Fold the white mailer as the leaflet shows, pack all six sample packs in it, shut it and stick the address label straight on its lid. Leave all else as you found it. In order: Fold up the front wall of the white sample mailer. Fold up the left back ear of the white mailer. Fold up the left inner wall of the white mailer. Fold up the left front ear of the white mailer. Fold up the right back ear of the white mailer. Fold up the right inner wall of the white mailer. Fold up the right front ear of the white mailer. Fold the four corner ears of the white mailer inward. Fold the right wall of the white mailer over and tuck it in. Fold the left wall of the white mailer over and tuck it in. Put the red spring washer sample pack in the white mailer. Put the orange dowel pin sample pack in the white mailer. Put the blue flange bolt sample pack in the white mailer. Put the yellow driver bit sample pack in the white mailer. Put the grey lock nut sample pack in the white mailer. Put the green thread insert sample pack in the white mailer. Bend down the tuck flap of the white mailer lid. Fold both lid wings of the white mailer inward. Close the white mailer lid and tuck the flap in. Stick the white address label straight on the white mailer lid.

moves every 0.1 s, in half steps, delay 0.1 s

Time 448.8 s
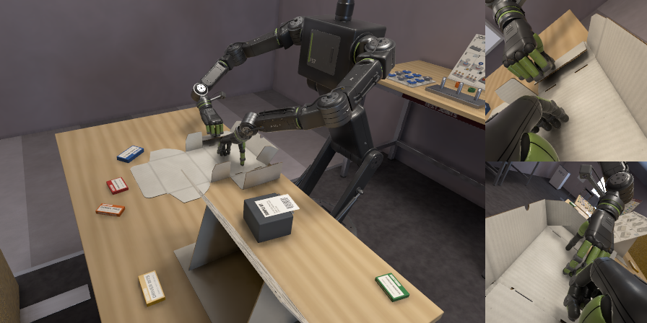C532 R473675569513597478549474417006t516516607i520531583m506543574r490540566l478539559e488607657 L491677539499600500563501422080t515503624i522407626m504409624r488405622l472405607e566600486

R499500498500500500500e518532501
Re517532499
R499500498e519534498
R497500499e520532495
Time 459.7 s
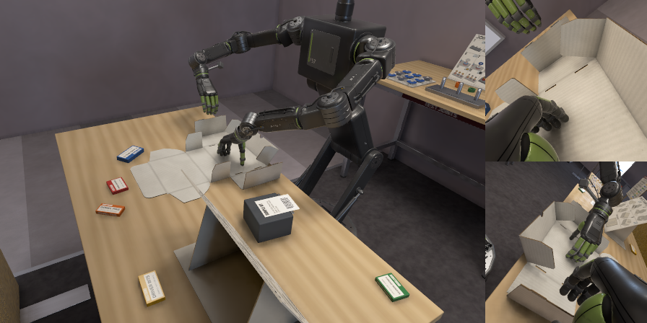C532 R465656596503600495547494412029t515525624i521569625m504568625r488569622l472572610e494600676 L491677539499600500563501422080t515503624i522407626m504409624r488405622l472405607e566601486

R505544482i500499500m500499500r500497500l500496500e499512487
R502544490t501513496i500493498m500497499
R502536495t500504499i500497500m500498500
R501524497t501511497i500494499m500496499
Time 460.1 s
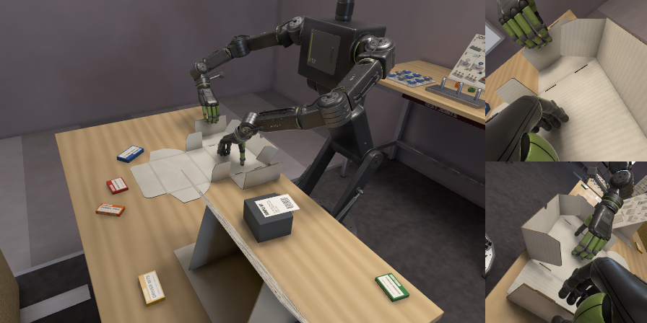C532 R466666594503600495547494412015t516534623i521563624m504564625r488565622l472567610e493603673 L491677539499600500563501422080t515503624i522407626m504409624r488405622l472405607e566600486

Rt500498501i500501500m500501500
Rt499494502i500502501
Rt499491503m500502501
Rt499495502
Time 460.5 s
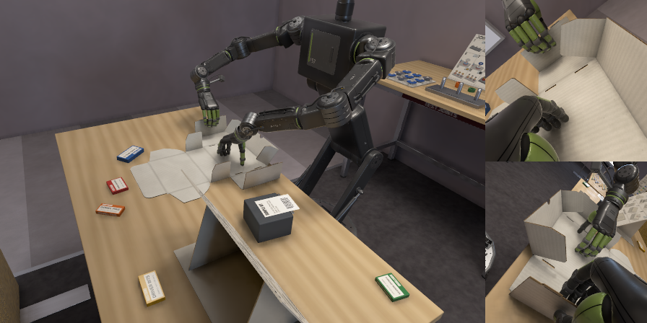C532 R466668593503600495547494412017t515532624i521563625m504564625r488565622l472567610e494604673 L491677539499600500563501422080t515503624i522407626m504409624r488405622l472405607e566600486

Rt500499500
hold
Rt500507500i500494500m500495500r500495500l500494500
Rt500505500
Rt500505500i500493500m500495500r500495500l500494500
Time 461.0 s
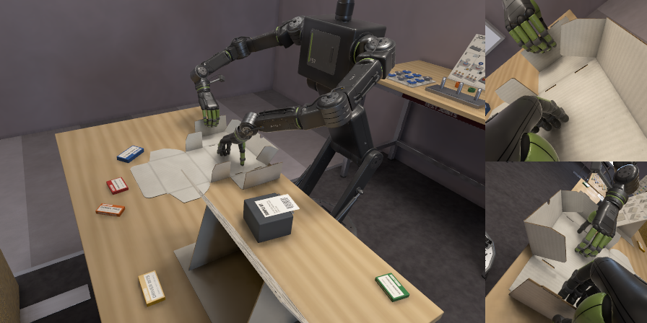C532 R466668593503600495547494412017t515531625i521563626m504563625r488564622l472566610e494604673 L491677539499600500563501422080t515503624i522407626m504409624r488405622l472405607e566600486

Rt500506500i500493500m500495500r500495500l501494500
Ri500493500m500495500r500495500l501494500
Rt500506500i500494500m500495500r500494500l500494500
Rt500500499m500495500r500494500
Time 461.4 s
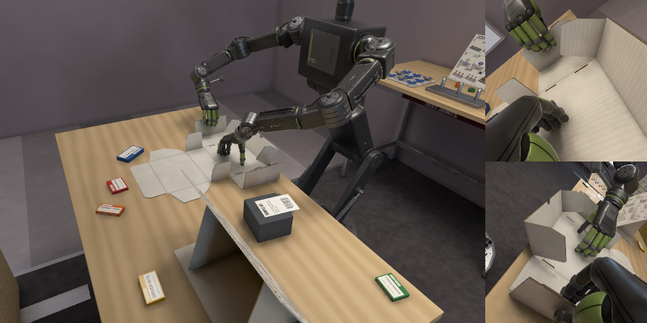C532 R466668594503600495547494412003t515537625i521554626m504556626r488557622l473557610e494604673 L491677539499600500563501422080t515503624i522407626m504409624r488405622l472405607e566600486

Rt500507498i500494498m500499499r500492500l500494499
Rt502518494i499492497m500498498
Rt503528489i499489495m500497497r500497498
Rt504530487m500496498r501496498l501499500
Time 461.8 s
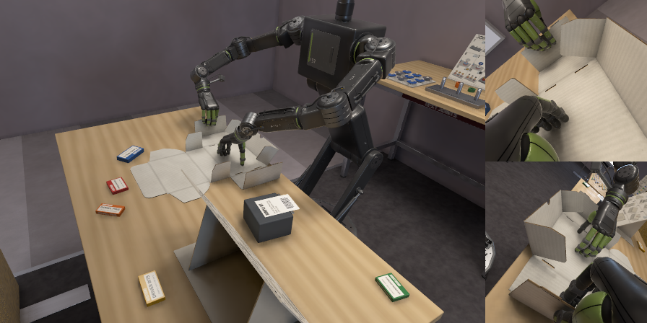C532 R466667594503600495547494412000t515537625i521549625m504552624r487551623l472551609e494604673 L491677539499600500563501422080t515503624i522407626m504409624r488405622l472405607e566600486

hold
Rt503528488r501496498
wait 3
R502492495 L515534495
R504484489
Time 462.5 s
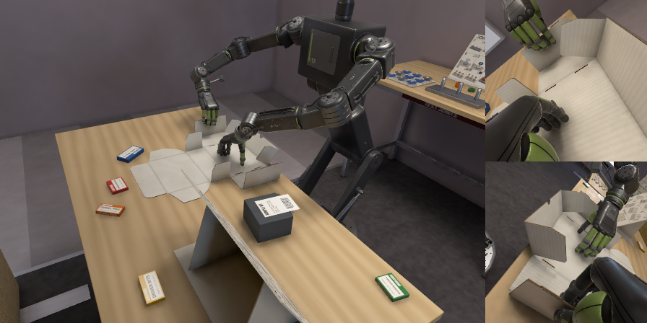C532 R466667593503600495547494412000t515537625i521549625m504551624r487551622l472551610e493604673 L491677539499600500563501422080t515503624i521407626m504409624r488405622l472405607e566600486

R509474485 L515534495
R512468479
R515466475
R517468470
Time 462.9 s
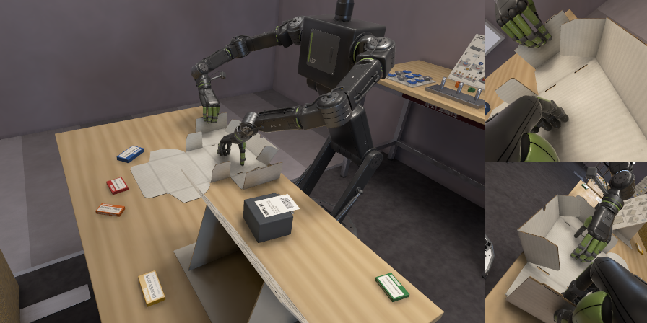C532 R468661590503600496547495412000t515537625i521549625m504551624r487551622l472553610e493602673 L491677539499600500563501422080t515503624i521407626m504409624r488405622l472405607e567600485

R518470468t504529488i499492496m500499499r500497498l500496499
R518474468 L515534495
R513484476
R509496485r501499500l502495498
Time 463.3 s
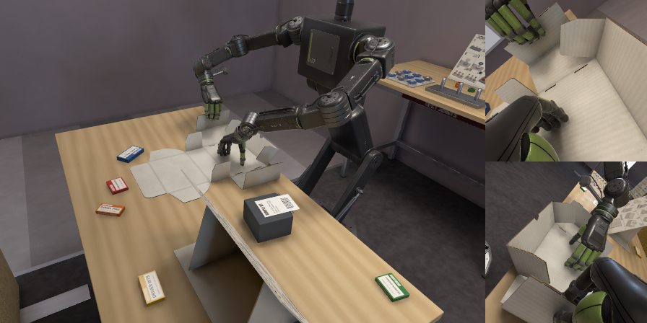C532 R470656586502600497547496412000t514534626i521549625m504550623r487550621l471553610e491601671 L491677539499600500563501422080t514503624i521407626m504409624r488405622l472405607e567600485

hold
hold
R501500497500500500500
hold
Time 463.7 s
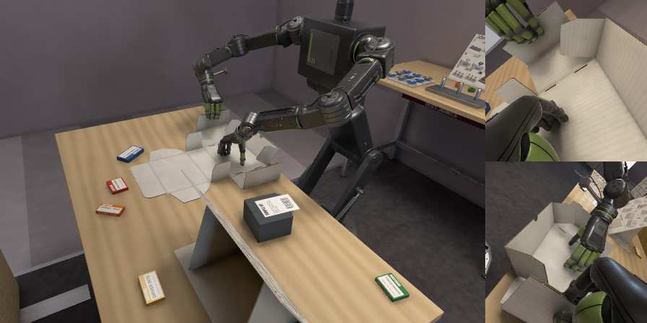C532 R470656586501600498547498412000t514535626i521549625m504550623r488551622l472553610e491601671 L491677539499600500563501422080t514503624i521407626m504409624r488405622l472405607e567600485

R502500495t504531487i499493497m500498499
hold
R501500497500500500500
hold
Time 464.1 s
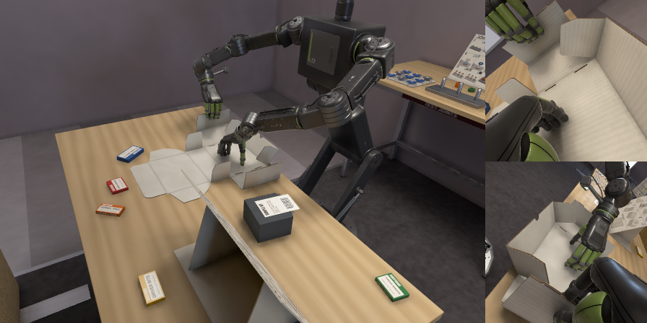C532 R470656586501600499548499412000t515535625i521549625m504550623r488551622l472552610e491600671 L491677539499600500563501422080t514503624i521407626m504408624r488405622l472405607e567600485

hold
R502500495
Rt504529488i499496498
Rt502514496i499497499m500499500r500499500l501498499
Rt500499500i500501500m500501500r500501500l500501500
Rt500498500i500502501m500502500r500502500l500502500
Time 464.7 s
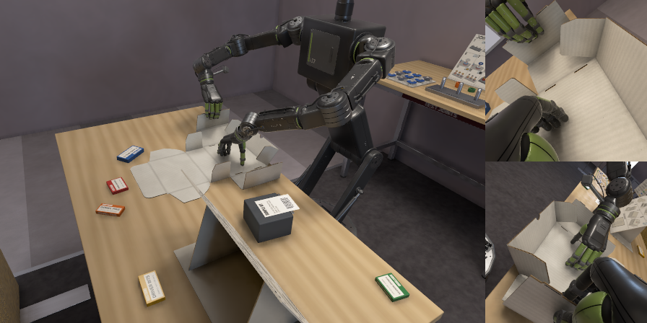C532 R470656586501600499548499412001t514534626i521549625m504551623r488551622l472553610e491600671 L491677539499600500563501422080t514503624i521407626m504408624r488405622l472405607e567600485

Rt500496500i500504501m500505500r500505500l500504500
Rt500492499i501518501m500512501r500511500l500515499
Rt501485498i501526500m500518502r500514500l500516500
Rt501487498i500519500r500510499l500514499
